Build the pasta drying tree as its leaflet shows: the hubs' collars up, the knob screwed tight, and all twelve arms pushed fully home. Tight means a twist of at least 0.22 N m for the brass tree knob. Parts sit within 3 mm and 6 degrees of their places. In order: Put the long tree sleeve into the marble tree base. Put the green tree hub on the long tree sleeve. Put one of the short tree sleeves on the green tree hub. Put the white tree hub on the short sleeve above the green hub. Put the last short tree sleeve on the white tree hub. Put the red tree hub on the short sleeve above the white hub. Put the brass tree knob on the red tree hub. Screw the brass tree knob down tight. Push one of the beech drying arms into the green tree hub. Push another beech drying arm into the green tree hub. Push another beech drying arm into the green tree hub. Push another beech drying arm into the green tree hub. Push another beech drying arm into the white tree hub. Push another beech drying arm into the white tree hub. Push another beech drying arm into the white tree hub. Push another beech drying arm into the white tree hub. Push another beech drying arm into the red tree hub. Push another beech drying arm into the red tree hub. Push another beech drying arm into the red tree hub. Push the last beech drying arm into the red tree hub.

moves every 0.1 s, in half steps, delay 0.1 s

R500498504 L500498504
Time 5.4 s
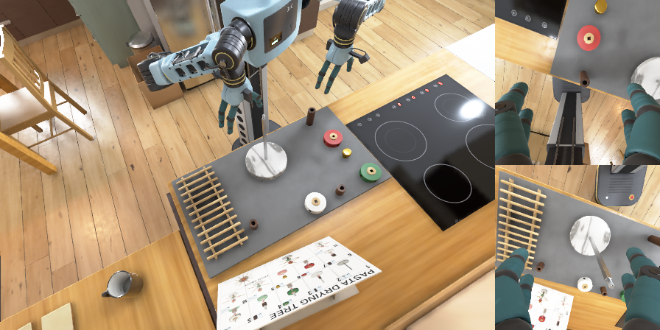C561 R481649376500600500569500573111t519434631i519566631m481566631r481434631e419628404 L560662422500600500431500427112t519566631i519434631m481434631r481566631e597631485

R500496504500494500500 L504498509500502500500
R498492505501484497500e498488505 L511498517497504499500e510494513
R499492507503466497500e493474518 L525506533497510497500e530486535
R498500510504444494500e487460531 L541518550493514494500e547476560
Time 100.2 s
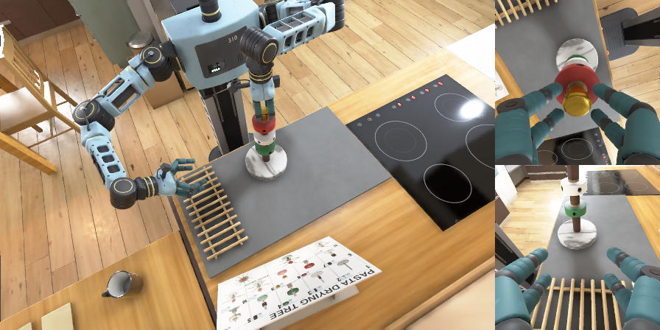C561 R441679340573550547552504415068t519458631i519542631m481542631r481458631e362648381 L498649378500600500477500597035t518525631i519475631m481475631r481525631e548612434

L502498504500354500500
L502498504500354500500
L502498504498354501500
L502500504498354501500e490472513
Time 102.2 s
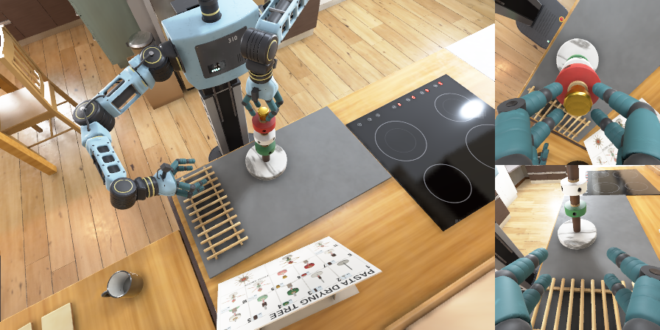C561 R441679340573550547552504415068t519458631i519542631m481542631r481458631e362649381 L498649378500600500594500466034t519525631i519475631m481475631r481525631e534590446

L502498504500356500500
L502498504500372500500
L501500502500402500500
L501500502498438501500t500488500i500512500m500512500r500488500
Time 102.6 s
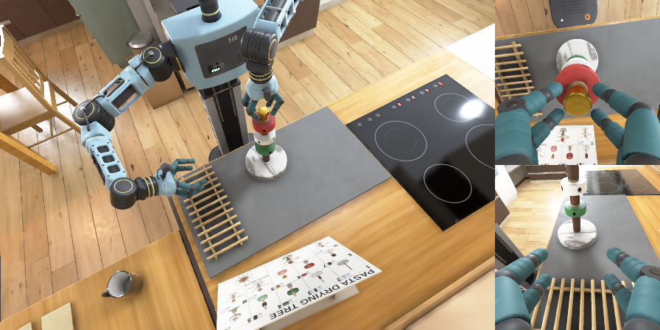C561 R441679340573550547552504415068t519458631i519542631m481542631r481458631e362649381 L498649378500600500591500541034t519525631i519475631m481475631r481525631e529586448

L502500504
L502502504500488500500t500497499i500504499m500505499r500495499
Lt500490496i500517494m500517494r500483494
Lt500483492i500526487m500526487r500474487
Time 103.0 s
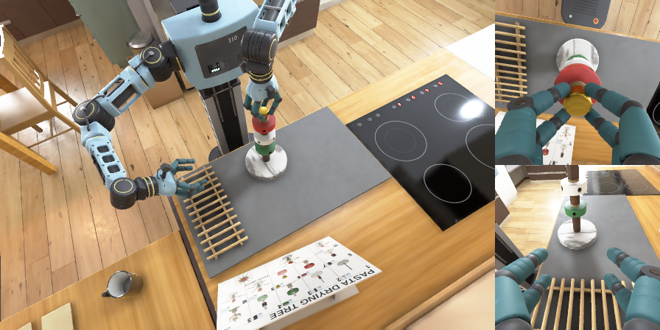C561 R441679340573550547552504415068t519458631i519542631m481542631r481458631e362649381 L498649378500600500581500558017t519517631i519484631m481483631r481517631e527585449

Lt500487496i500519492m500520492r500481492
Lt500488495i500520490m500520490r500479490
Lt499488495i500520490m500520490r500478489
L500498504498508501500i500519490m500519490r500480490
L500498504498544501500t499489496i500519491m500518491
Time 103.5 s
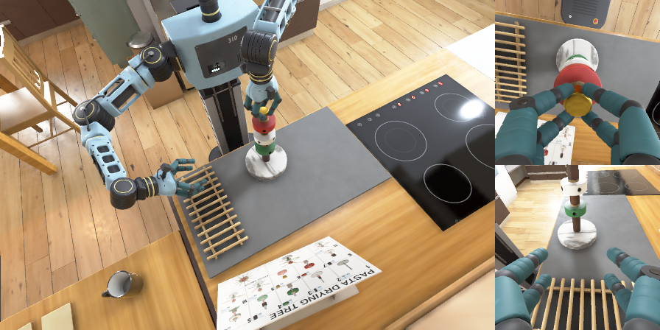C561 R441679340573550547552504415068t519458631i519542631m481542631r481458631e362649381 L498649378500600500582500558008t519512629i519488629m481488630r481512630e527585449

L500498504500584500500
L500500504500616500500t499490496i500518492r500481491
L500500504500632500500t499488495i500520490m500520490r500479490
L500500504500636500500t499487494i500522488m500522488r500477488
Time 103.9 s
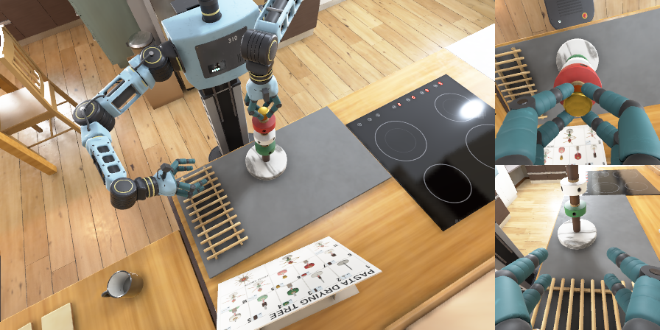C561 R441679340573550547552504415068t519458631i519542631m481542631r481458631e362649381 L498649378500600500599500516008t519512629i519488630m481488630r481513630e530587448

L502500504500638500500t499486493i500524487m500524487r500475486
L502500504500638500500m500523487
L502500504500638500500i500523488r500476487e527528482
L502500504500638500500
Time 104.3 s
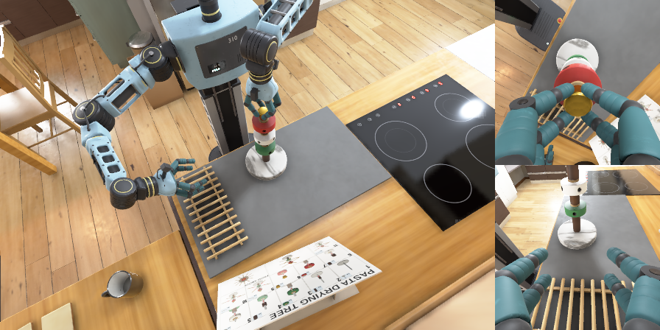C561 R441679340573550547552504415068t519458631i519542631m481542631r481458631e362649381 L498649378500600500582500442007t519512629i519488629m481489629r481512630e537592444

L502500504500638500500
L502500504500638500500
L502500504501638502500
L502500504501638502500e517528484
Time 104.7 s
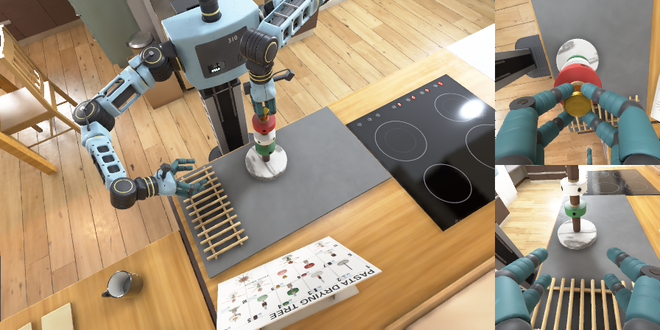C561 R441679340573550547552504415068t519458631i519542631m481542631r481458631e362649381 L498650378500600500508500400007t519511629i519488629m481489629r481512630e542598441

L500500504500638500500
L500500504498638501500
L499500503498638501500
L502500504500638500500
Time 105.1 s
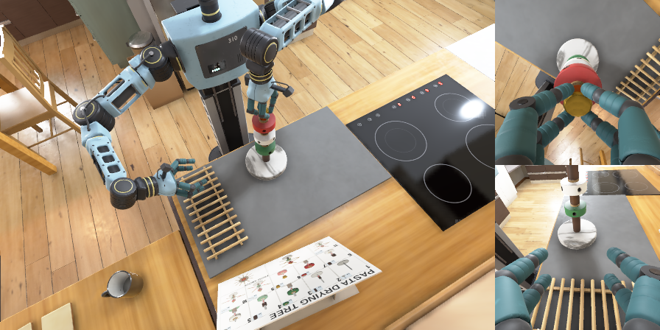C561 R441679340573550547552504415068t519458631i519542631m481542631r481458631e362649381 L498650378500600500443500418007t519511629i519488629m481489629r481512630e544601440

L499500503500636500500
L499500503500636500500e509526485
L500500504501638502500
L500500504501638502500
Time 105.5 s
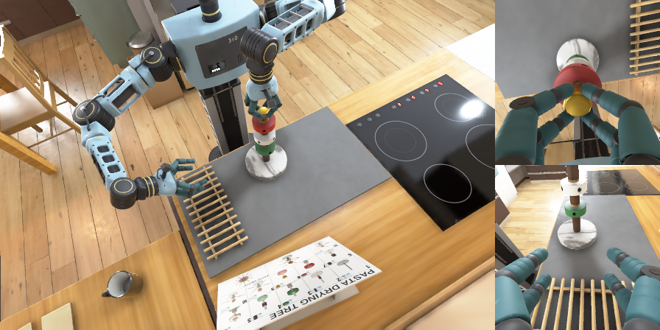C561 R441679340573550547552504415068t519458631i519542631m481542631r481458631e362649381 L498650378500600500402500481007t519511629i519488629m481489629r481512630e546606437

L500500504500638500500
L500500504500638500500e503522488
L500500504500638500500
L500500504500638500500
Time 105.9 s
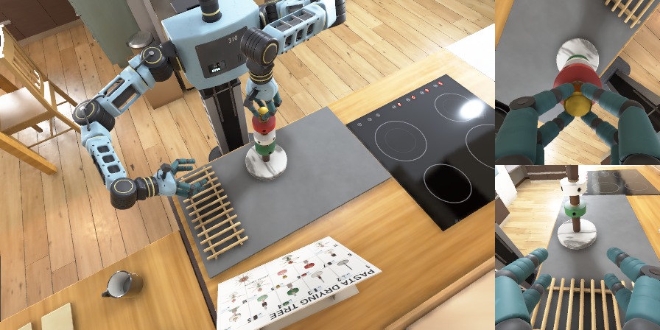C561 R441679340573550547552504415068t519458631i519542631m481542631r481458631e362648381 L498650378500600500417500555007t519511629i519488629m481489629r481512629e547610435

L500500504500638500500
L500500504500638500500t499488494i501523487m501522488r501477487
L500500504500638500500
L500500504500638500500e498516490
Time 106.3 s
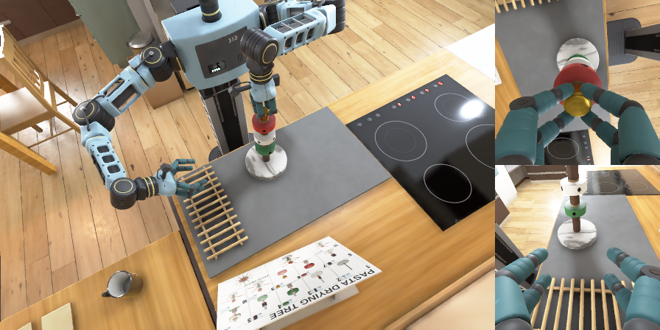C561 R441679340573550547552504415068t519458631i519542631m481542631r481458631e362648381 L498650378500600500480500598007t519511629i519488629m481489629r481512629e548613433

L500500504502632499500
L500500504502596499500t499487494i501524486m501523487r501476486
hold
Li501524486m501524487r501475486
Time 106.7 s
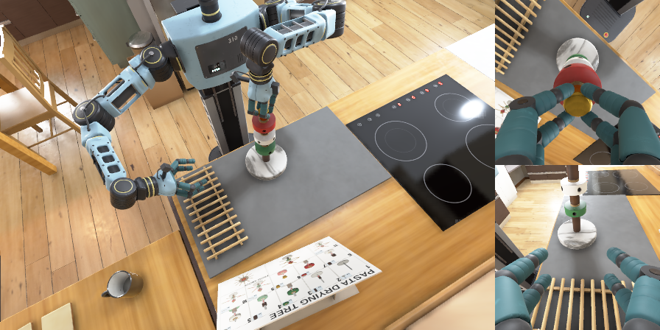C561 R441679340573550547552504415068t519458631i519542631m481542631r481458631e362649381 L498650378500600500547500588006t519511629i519489629m481489629r481512629e548616432

Li501524486m501523487r501475486
Li501524486m501523487r501475486
Li501524486m501523487r501475486
Lt499493497i500513494m500512494r500487494
L500498504t501500500i500499500m500501500r500501500
L500496504500476500500t500502500i500498500m500498500r500502500
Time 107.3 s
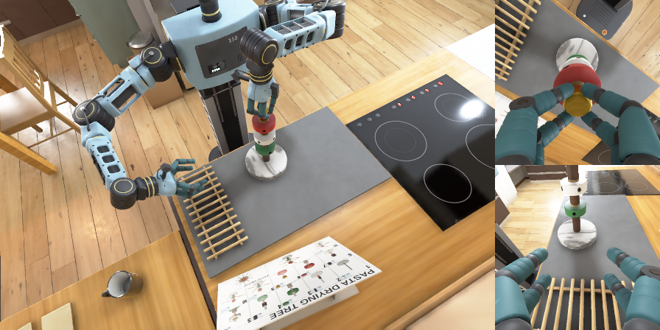C561 R441679340573550547552504415068t519458631i519542631m481542631r481458631e362649381 L498650378501600500549499587007t519512629i519488629m481489629r481512630e548616432

L500498504498432501500t500504500i500496500m500496500r500504500
L500498504498390501500t499510500i500491500m500490500r500509500
L500498504498366501500t499512501i500488501m500487501r500512501
L502498504500358500500t499510502i500489501m500487501r500512501e498480510
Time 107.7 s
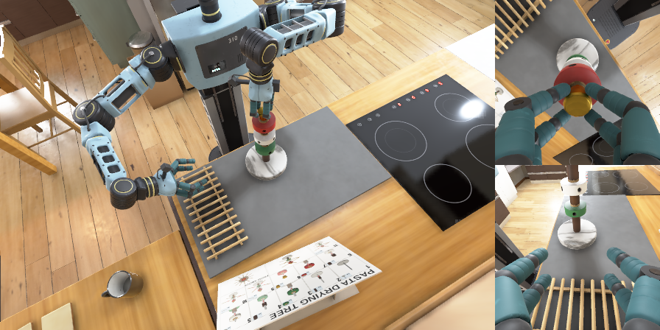C561 R441679340573550547552504415068t519458631i519542631m481542631r481458631e362649381 L498650378500600500512500599020t519518629i519482630m481482630r481518630e548615432

L502498504500356500500t499504502i500495501m500494501r500506501
L503498503500354500500m500499501r500501501
L502498504498354501500
L502500504498354501500m500501500e494474511
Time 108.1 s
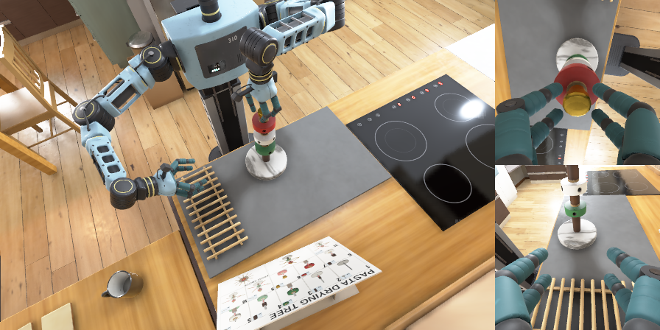C561 R441679340573550547552504415068t519458631i519542631m481542631r481458631e362648381 L498649378500600501436500577034t518525631i519475631m481474631r481526631e548612434

L500498504498354501500
L502500504500354500500
L502498504500354500500
L502498504500354500500e488472512
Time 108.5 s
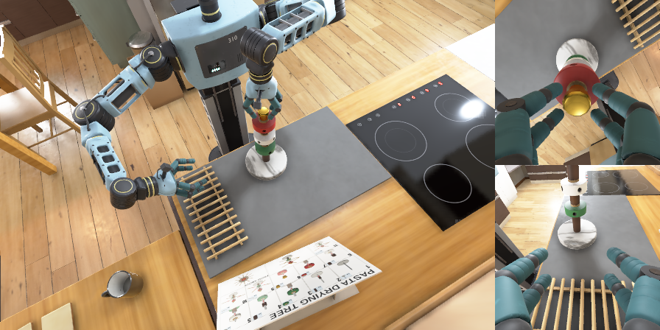C561 R441679340573550547552504415068t519458631i519542631m481542631r481458631e362648381 L498649378500600500400500495034t518525631i519475631m481475631r481525631e547607436

L502498504500354500500
L502498504500354500500
L500498504500354500500
L502500504500354500500e482470514
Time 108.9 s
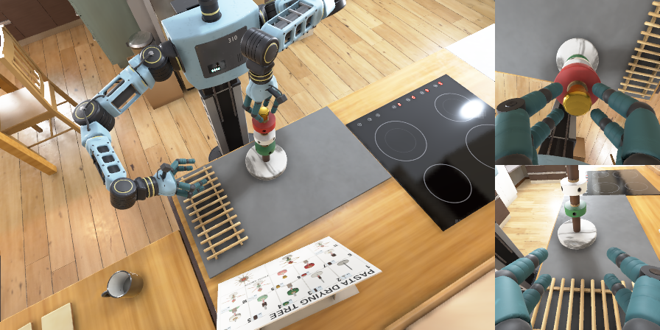C561 R441679340573550547552504415068t519458631i519542631m481542631r481458631e362648381 L498649378500600500429500430034t518525631i519475631m481475631r481525631e545603438

L502500504499354498500
L502498504499354498500
L502498504500354500500
L502498504500354500500
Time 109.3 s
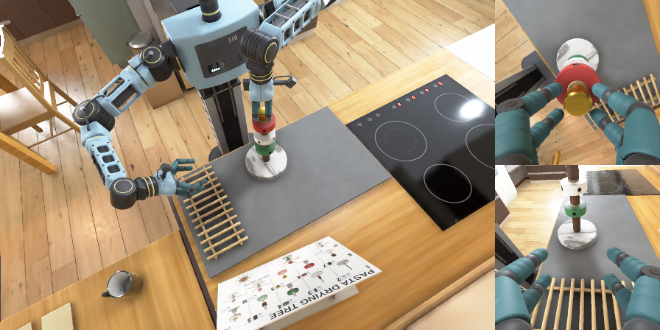C561 R441679340573550547552504415068t519458631i519542631m481542631r481458631e362648381 L498649378500600500514500401034t518525631i519475631m481475631r481525631e542597441

L502498504500354500500e471472514
L502498504500354500500
L502498504500354500500
L499498503500354500500
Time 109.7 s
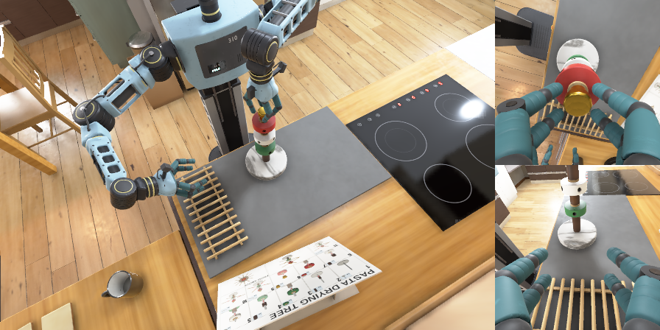C561 R441679340573550547552504415068t519458631i519542631m481542631r481458631e362649381 L498649378500600500582500443034t518525631i519475631m481475631r481525631e538592444

L502500504500354500500
L502498504499354498500e457470516
L502500504499354498500
L502498504500370500500
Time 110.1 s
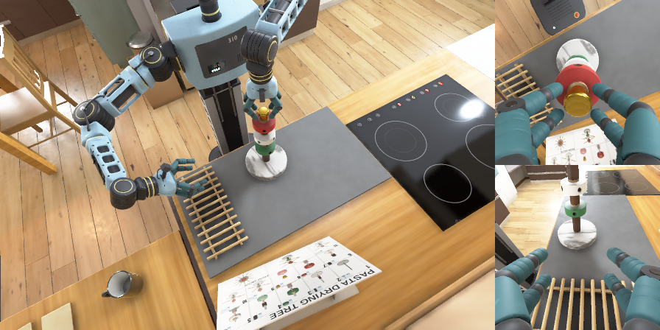C561 R441679340573550547552504415068t519458631i519542631m481542631r481458631e362648381 L498650378500600500598500522034t518525631i519475631m481475631r481525631e531587447

L502498504498402501500
L502498504498438501500t500488500i500511500m500512500r500488500
L502500504
L502502504500488500500t500495499i500508500m500508500r500495499
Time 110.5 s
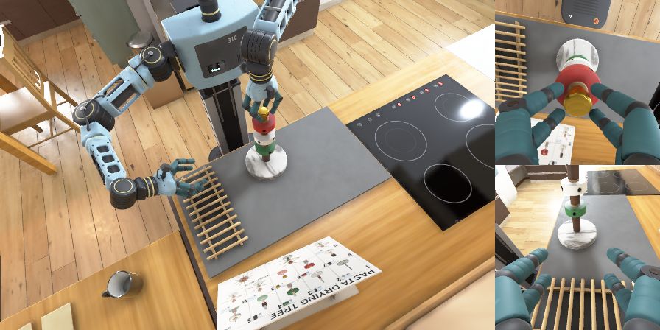C561 R441679340573550547552504415068t519458631i519542631m481542631r481458631e362648381 L498649378500600500579500561024t518520632i519479631m481479631r481521632e528585449

Lt500493497i500510497m500511496r500488496
Lt500486494i500519491m500520491r500479490
Lt500480491i500528485m500529484r500469484
Lt500480490i500529483m500532481r500467481
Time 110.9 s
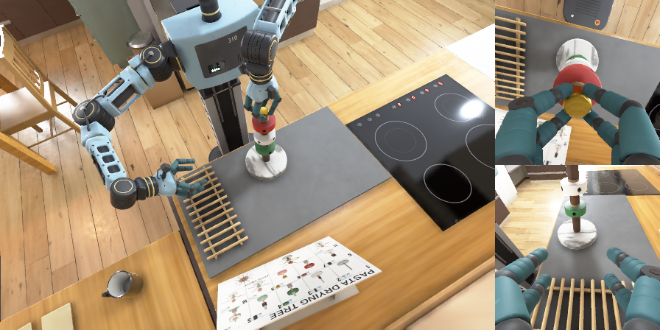C561 R441679340573550547552504415068t519458631i519542631m481542631r481458631e362648381 L498650378500600500578500563007t519512629i519488629m481486630r481514630e528585449

L501498502i500526485m500530483r500469482
Lt499486493i500523487m500527485r500472484
Lt499488495i500521489m500525487r500474486
L502498504500506500500t499493497i500513494m500517492r500481491
L502498504500544500500t499495498i500511495m500515493r500484493
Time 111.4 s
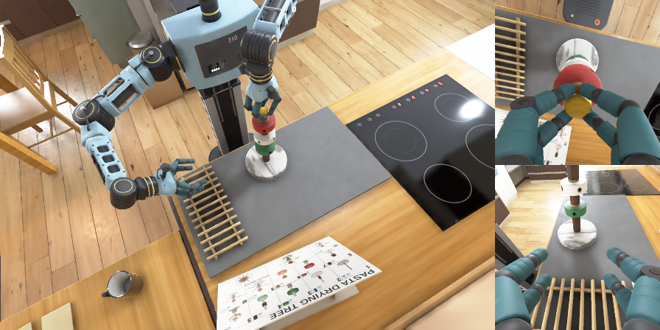C561 R441679340573550547552504415068t519458631i519542631m481542631r481458631e362648381 L498650378500600500578500563003t519509628i519490629m481487630r481513630e527585449

L502500504500586500500i500510495m500514494
L502500504500618500500t499495498r500484493
L502500504500632500500t499494497i500512494m500516493r500482492
L501500502500638500500t499492497i500514493m500518492r500480491e533528480
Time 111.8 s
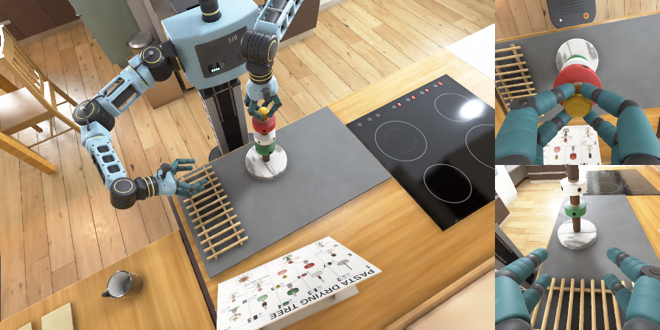C561 R441679340573550547552504415068t519458631i519542631m481542631r481458631e362648381 L498650378500600500598500521004t519509629i519489629m481486630r481514630e531587447

L501500502500640500500t499491496i500516492m500520490r500478489
L501500502501640502500
L501500502500640500500
L501500502500640500500m500519491r500479490
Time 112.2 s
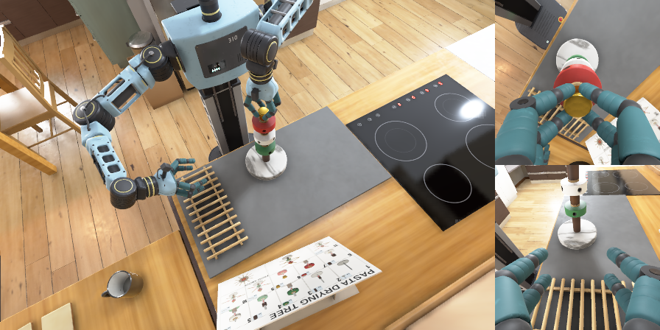C561 R441679340573550547552504415068t519458631i519542631m481542631r481458631e362649381 L498650378500600500584500446003t520509629i519490629m481487630r481514630e537592445

L499500503500640500500e521528482
L499500503500640500500
L499500503500640500500
L499500503500640500500
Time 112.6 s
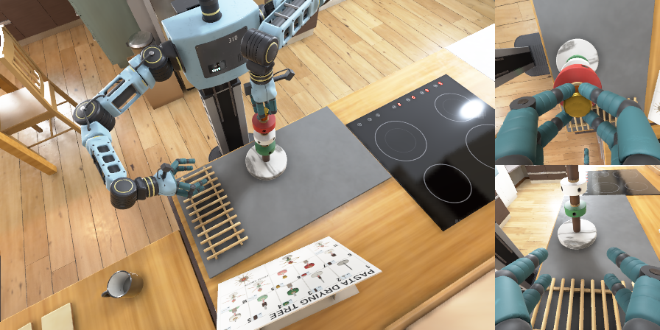C561 R441679340573550547552504415068t519458631i519542631m481542631r481458631e362649381 L498650378500600500521500402003t520509628i519489629m481487630r481514630e541596442

L499500503500640500500
L500500504500640500500e515528483
L500500504500640500500t499493497i500515493m500518492r500480491
L500500504500640500500
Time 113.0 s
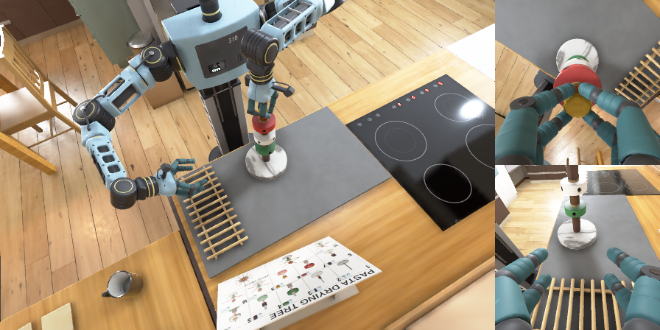C561 R441679340573550547552504415068t519458631i519542631m481542631r481458631e362649381 L498650378500600500445500417003t520509628i519489629m481487630r481514630e544601439

L500500504500640500500
L500500504500640500500
L500500504500640500500e505524487
L500500504500640500500
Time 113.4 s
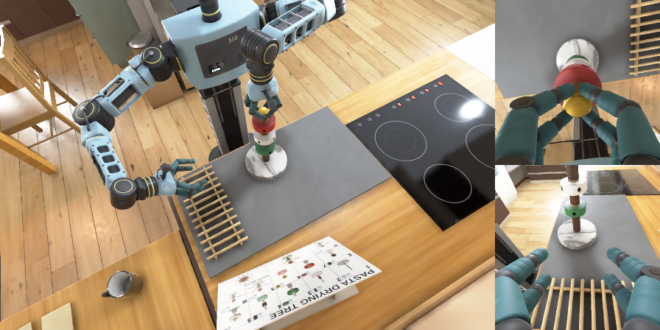C561 R441679340573550547552504415068t519458631i519542631m481542631r481458631e362648381 L498650378500600500402500480003t520509628i519489629m481487630r481514630e546606437

L500500504500640500500
L500500504500640500500
L500500504500640500500i500514493m500517492r500481491
L500500504500640500500
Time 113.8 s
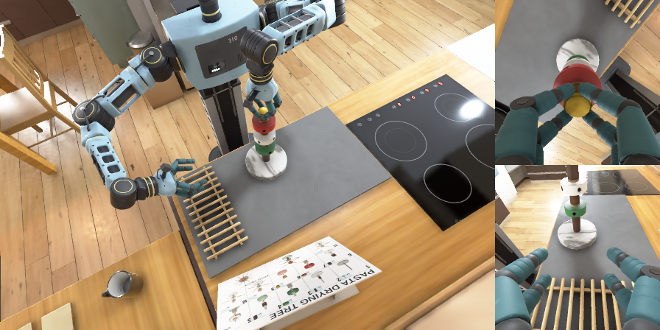C561 R441679340573550547552504415068t519458631i519542631m481542631r481458631e362649381 L498650378500600500423500564003t520509628i519489629m481487630r481514630e548611434

L500500504501640502500e502520488
L502500504500640500500
L502500504500640500500
L502500504500640500500
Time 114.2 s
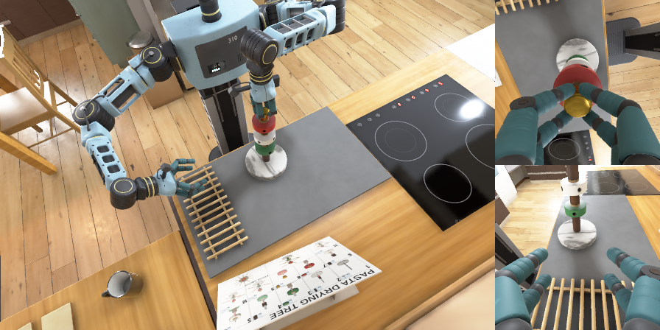C561 R441679340573550547552504415068t519458631i519542631m481542631r481458631e362648381 L498650378500600500482500598003t520509628i519489629m481487630r481514630e548613433

L502500504500634500500
L502500504500596500500
L502500504500554500500
hold
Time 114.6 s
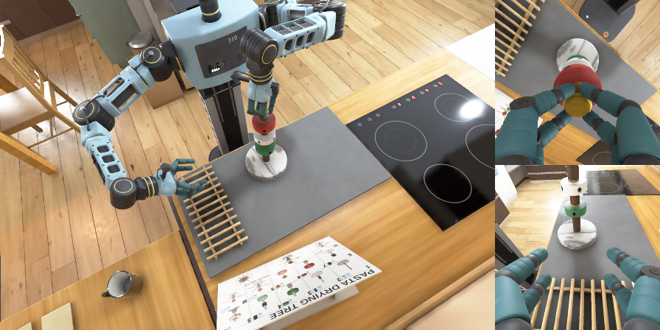C561 R441679340573550547552504415068t519458631i519542631m481542631r481458631e362648381 L498650378500600500547500588003t520508628i519489629m481487630r481514630e549617432

Lt499498499i500508497m500511496r500487495
hold
hold
L502498504t499499499i500506497m500509496r500489495
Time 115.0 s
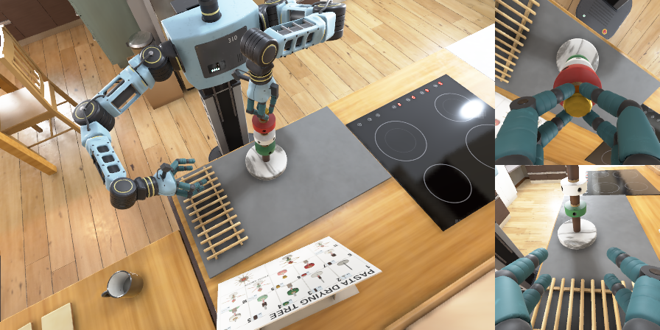C561 R441679340573550547552504415068t519458631i519542631m481542631r481458631e362648381 L498650378500600500551500586004t520509629i519489629m481487630r481514631e549617431

L502498504500492500500t499505501i500498500m500501499r500498498
L502498504500454500500t499513502i500489501m500492500r500507500
L502498504500410500500t499515503i500486502m500489501r500510501e496484506
L502498504500376500500t499514502i500485502m500488501r500511501
L502498504500362500500t500507501i500492502m500492501
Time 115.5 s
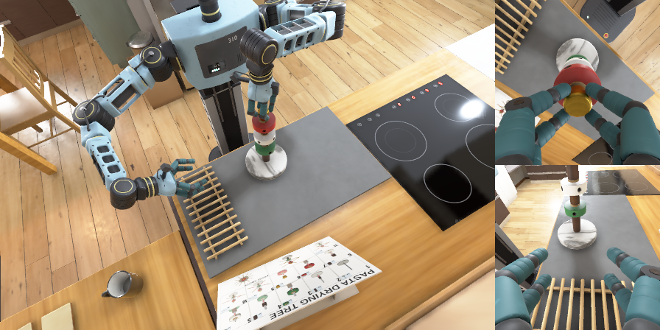C561 R441679340573550547552504415068t519458631i519542631m481542631r481458631e362648381 L498650378500600500533500595021t519520630i519482630m481481630r481519630e548616432

L502498504500358500500t500502500i500497501m500497500r500503500
L502498504498356501500t500499500e496476510
L502500504498354501500
L502498504498354501500
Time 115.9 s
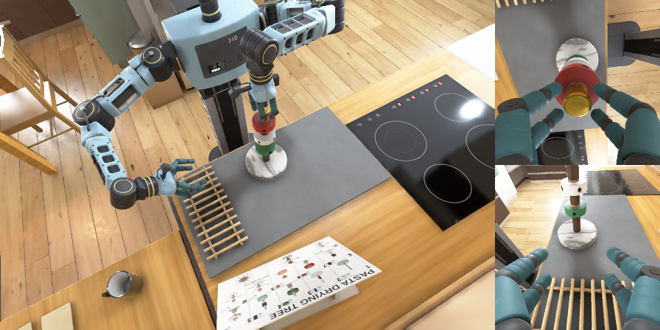C561 R441679340573550547552504415068t519458631i519542631m481542631r481458631e362649381 L498650378500600501456500590035t519526631i519474631m481475631r481526631e548613433

L502498504500354500500
L500498504500354500500
L500500504500354500500e489472511
L500500504500354500500
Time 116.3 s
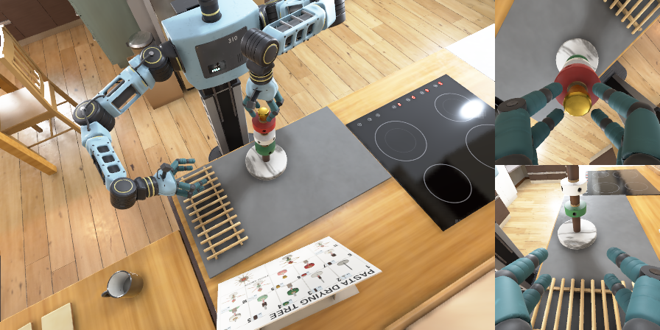C561 R441679340573550547552504415068t519458631i519542631m481542631r481458631e362649381 L498650378500600500404500528034t519525631i519475631m481475631r481525631e547609435

L502498504500354500500
L502498504500354500500
L502498504499354498500
L502498504499354498500e484470513
